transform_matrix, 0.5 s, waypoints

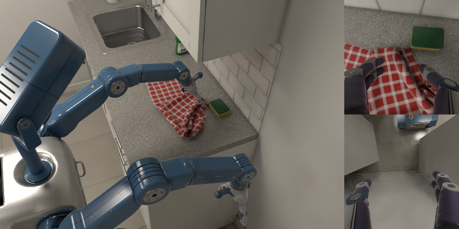R 659 -225 1014, 0 0 -100, 0 100 0, 126, tips 0 -75 146, 12 74 147, -12 74 147. L 796 375 990, 43 11 -90, 12 -99 -6, 73, tips 0 46 146, 12 -44 147, -12 -45 147. Camera 253 -686 2095, 25 65 -72, 93 -38 -2
right matrix: -1.000 0.000 -0.003 0.659 0.000 1.000 0.000 -0.225 0.003 0.000 -1.000 1.014; gripper: 0.126; thumb: 0.000 -0.075 0.146; index: 0.012 0.074 0.147; middle: -0.012 0.074 0.147
left matrix: 0.894 0.121 0.432 0.796 0.081 -0.991 0.109 0.375 0.441 -0.062 -0.895 0.990; gripper: 0.073; thumb: 0.000 0.046 0.146; index: 0.012 -0.044 0.147; middle: -0.012 -0.045 0.147

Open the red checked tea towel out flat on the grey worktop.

right matrix: -1.000 0.000 -0.001 0.659 0.000 1.000 0.000 -0.225 0.001 0.000 -1.000 1.014
left matrix: 0.896 0.104 0.433 0.800 0.068 -0.993 0.098 0.361 0.440 -0.058 -0.896 0.987; gripper: 0.075; thumb: 0.000 0.047 0.146; index: 0.012 -0.045 0.147
